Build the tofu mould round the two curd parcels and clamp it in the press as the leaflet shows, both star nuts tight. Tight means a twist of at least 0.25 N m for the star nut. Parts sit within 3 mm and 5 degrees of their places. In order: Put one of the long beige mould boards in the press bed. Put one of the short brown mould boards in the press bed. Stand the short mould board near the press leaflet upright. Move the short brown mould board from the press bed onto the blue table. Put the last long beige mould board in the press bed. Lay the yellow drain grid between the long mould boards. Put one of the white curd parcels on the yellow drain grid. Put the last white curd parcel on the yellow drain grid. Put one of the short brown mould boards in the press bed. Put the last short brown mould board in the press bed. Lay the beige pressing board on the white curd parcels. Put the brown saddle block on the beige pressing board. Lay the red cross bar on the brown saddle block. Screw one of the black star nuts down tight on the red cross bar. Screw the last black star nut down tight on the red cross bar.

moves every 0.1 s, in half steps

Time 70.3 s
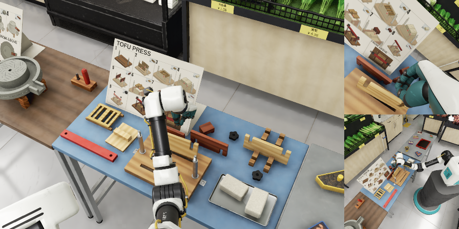C550 R496761463488598486542518589000t515545621i523552624m505552622r490543556l478542551e489751380

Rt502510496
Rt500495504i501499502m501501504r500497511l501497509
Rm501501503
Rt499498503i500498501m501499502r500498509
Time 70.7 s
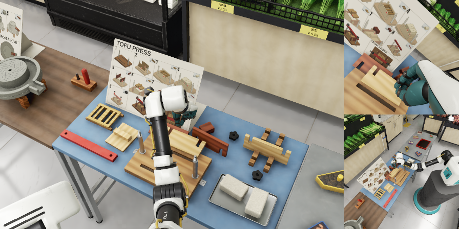C550 R496761463488598486542518589000t515542624i524552626m506552625r490540564l479539557e489751380

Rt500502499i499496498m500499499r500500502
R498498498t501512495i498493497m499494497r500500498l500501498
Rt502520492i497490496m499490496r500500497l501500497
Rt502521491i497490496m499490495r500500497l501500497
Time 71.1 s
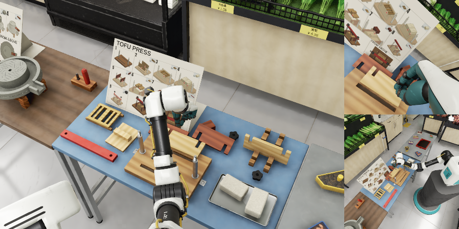C550 R496761463488598485542518589000t515544623i524550625m506550624r490540564l479539558e489751380

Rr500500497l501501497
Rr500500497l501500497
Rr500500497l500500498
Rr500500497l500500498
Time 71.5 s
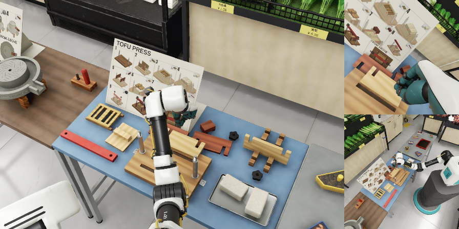C550 R496761463488598485542518589000t515545623i523550625m505549624r490540561l479539555e489751380

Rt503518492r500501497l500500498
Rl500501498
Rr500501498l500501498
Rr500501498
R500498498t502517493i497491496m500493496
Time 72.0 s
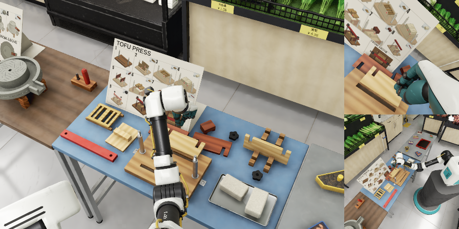C550 R496761463488598485542518589000t515545623i524550625m505549624r490541557l479540552e489751380

R512494495500502498500t501502499i500504501m501506501r500500501l500500501
R530490491500506496500t500472504i502529504m502531504r500499504l501499503
R555482487500512494500t501454502i504542501m501543502r500499509l500499507
R575474481498516492500t500452500i501538499m500542499l500499506
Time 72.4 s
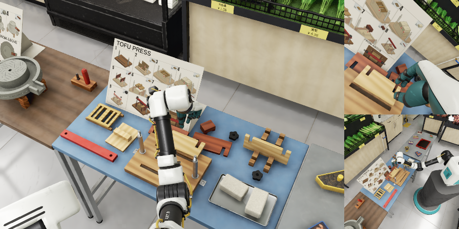C550 R503759462490598486546517587036t515523627i525574629m507575628r490540561l479539555e493750380

R581472480498516492500i498524496
R571476479498514492500i498512498l500500502
R551484484500510494500
R535490490500506496500t500499500m500501500
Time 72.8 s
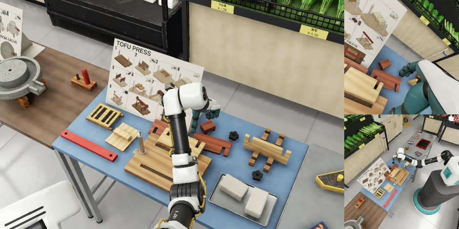C550 R518754458493599486555515582090t515494624i524599626m506599625r490540566l478539559e503749380

R516496495498504498500
hold
hold
hold
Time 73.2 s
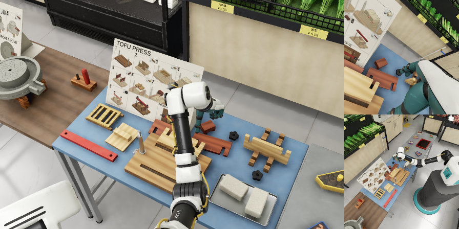C550 R520754458494599485557515581091t515494624i524599626m506600625r490540566l478539559e504748380

B500500501
B497500507
B491501518
B485501532
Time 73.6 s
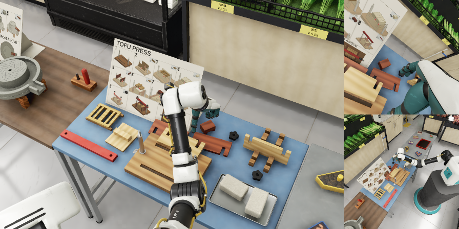C550 R515754459494599485554516583091t515494624i524599626m506600625r490540566l478539559e503748380

B479502544
B474502556
B470501565
B467501571
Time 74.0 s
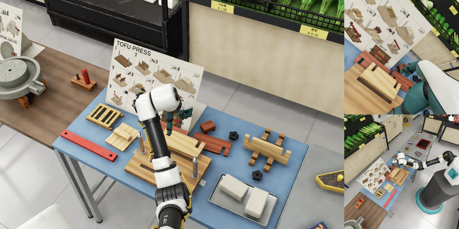C550 R490754457497599484539515591091t515494624i524599626m506600625r490540566l478539559e492748378

B465501576
B465501577
B465501577
B466502574
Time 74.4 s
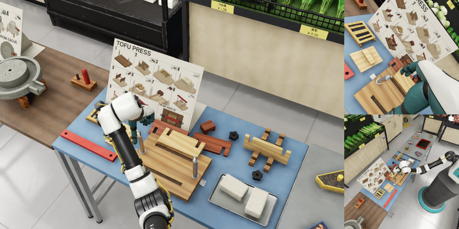C550 R458754449501599484518515597091t515494624i524599626m506600625r490540566l478539559e478748372

B469502567
B473501558
B477501549
B483501537
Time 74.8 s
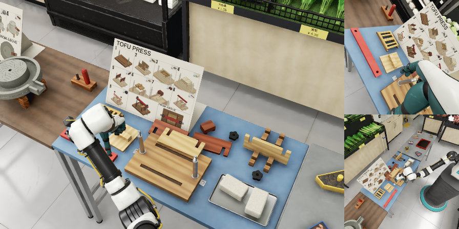C550 R436754438503599485502515599091t515494624i524599626m506600625r490540566l478539559e467748365

B490501524
hold
hold
hold
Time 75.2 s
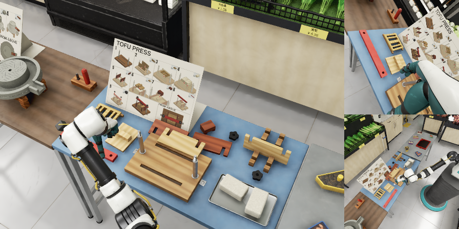C550 R432754436504599485499515599091t515494624i524599626m506600625r490540566l478539559e465748364

hold
hold
hold
hold
R514500505500504498500
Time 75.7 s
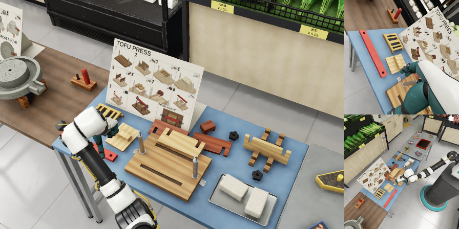C550 R432754436503599485499515599091t515494624i524599626m506600625r490540566l478539559e465748364

R533500514502508496500
R563502525502512494500
R586506536504516492500
R600510543504520490500
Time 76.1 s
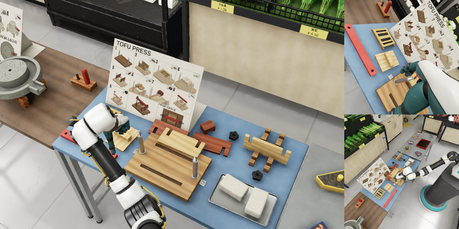C550 R444755442506599486508514599091t515494624i524599626m506600625r490540566l478539559e473748367

R602514543503522488500
R602518543503522488500
R600520541502522490500
R602526539503522488500
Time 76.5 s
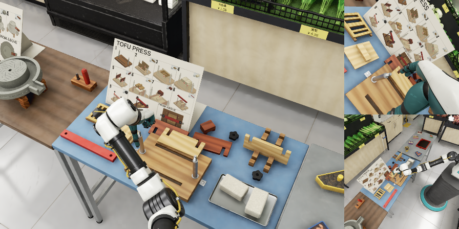C550 R466758451511598486524511596091t515494624i524599626m506600625r490540566l478539559e486745370

R602532539503522488500
R598544539503520488500
R594552540502518490500
R584564536500518490500
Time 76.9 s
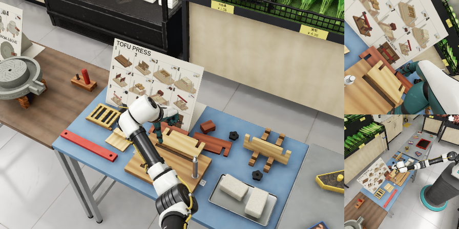C550 R487767460517597484539508592091t515494624i524599626m506600625r490540566l478539559e495742372

R575574532500516492500
R551580522502510494500
R533580516502506496500
R516568507
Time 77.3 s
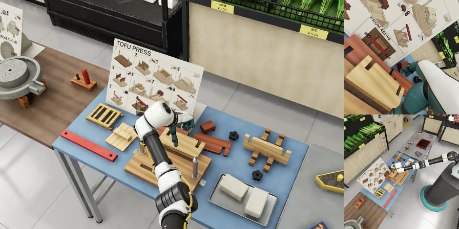C550 R500783465520596482547506588091t515494624i524599626m506600625r490540566l478539559e494741373

R504546500
R498524498502500498500
hold
hold
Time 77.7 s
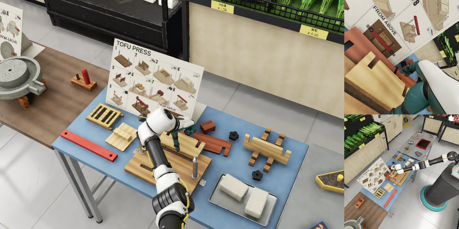C550 R500790466520596483548506588091t515494624i524599626m506600625r490540566l478539559e492742372

hold
R502510496502500500500
R506522496504500498500
R508532494506500496500
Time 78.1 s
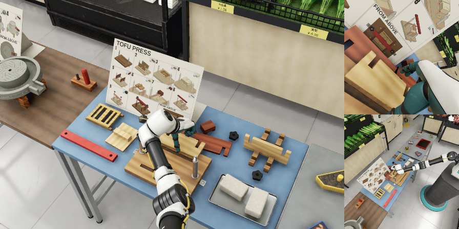C550 R501792466521597484548504588091t515494624i524599626m506600625r490540566l478539559e492743372

R508532494506500496500
R506526494
R504516496504500498500
R502508498
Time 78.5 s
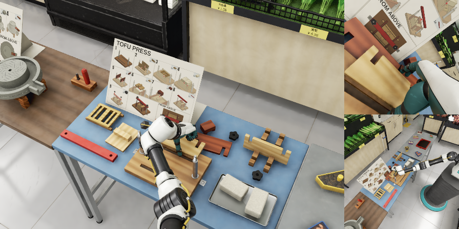C550 R503797465523597487548500588091t515494624i524599626m506600625r490540566l478539559e493746370

hold
hold
hold
Rt500512500i500489500m500488500
hold
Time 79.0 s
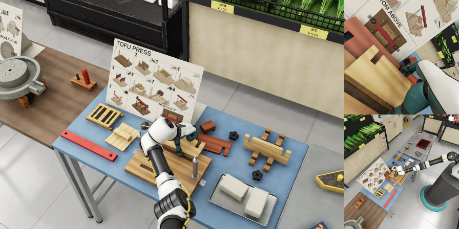C550 R503798465523597488548500588086t515496625i524597626m506598625r490540566l478539559e493746370

Rt500511500i500491499m500488500
Rt499500500i499503499m500499500
Rt500513501i499498501m500495500r500500499l501500499
Rt501526500i499491501m500490499r500500497l501500497
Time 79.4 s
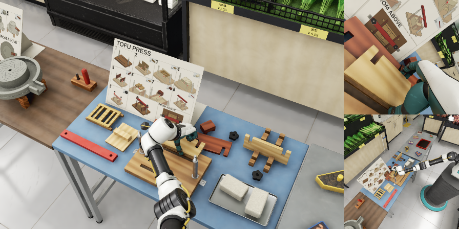C550 R503798465523597488548500588074t515502625i523592626m506591625r490540565l479539559e493746370

Rt502535497i499485501m500484498
Rt502532497r500500497
R500498498t502532496i499485500m499482497r500500497l501500498
R500496498l501501498
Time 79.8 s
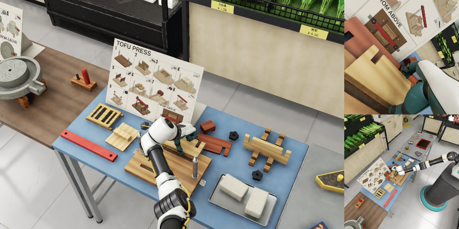C550 R503798465523597488548500588072t515504625i523591626m506591625r491540561l479539556e493746370

R500490498r500500497l500500498
R500480498m500483498r500500497l500500498
R498472498
R498470498r499501497l500501498
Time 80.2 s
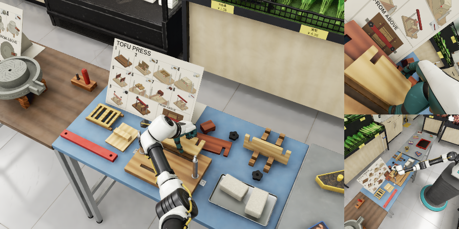C550 R503794465523597488548500588072t515504625i523591626m506591625r491540559l479539553e494746370

R498478500
R500488498
R498496498r500501499l500501499
hold
hold
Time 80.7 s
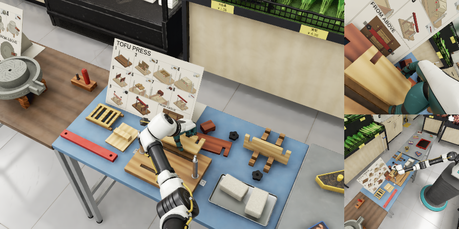C550 R503792465523597488548500588072t515504625i523591626m506591625r490542556l478541551e495745370

Rr500502499
R500498498500498500500
R502494500500486500500
R502488502500472500500
R504484504500458500500
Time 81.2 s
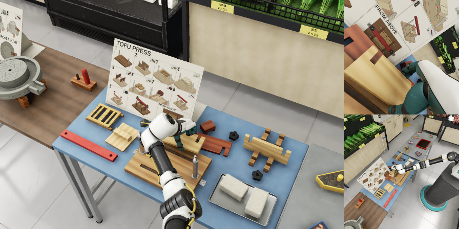C550 R503791466524596490539500592072t515504625i523591626m506591625r490543556l478541551e499746369

R504482506500448502500
R502484506500444502500
R500484504502442502500
R496486500502442502500
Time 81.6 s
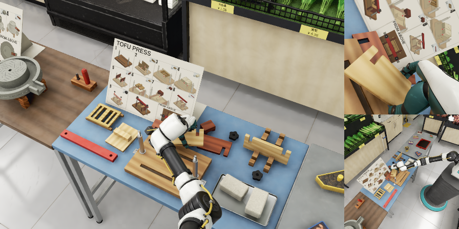C550 R503788468526597500501500600072t515504625i523591626m506591625r490543556l478541551e513745366

R492486494500442500500
R489490487500442500500
R483490481500442502500
R479492475500444502500
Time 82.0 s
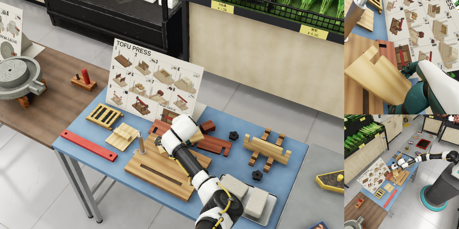C550 R501786466524597510460500592072t515504625i523591626m506591625r490543556l478541551e527738364

R475492471500442502500
R473494469498442502500
R472492465498442502500
R470494463500444502500
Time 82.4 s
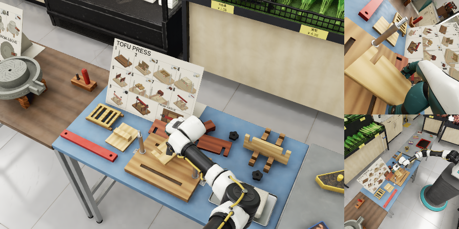C550 R495785460517597519426500567072t515504625i523591626m506591625r490543556l478541551e537726363

R470496459500444502500
R468498456498444502500
R466500454498442502500
R466500452498442500500
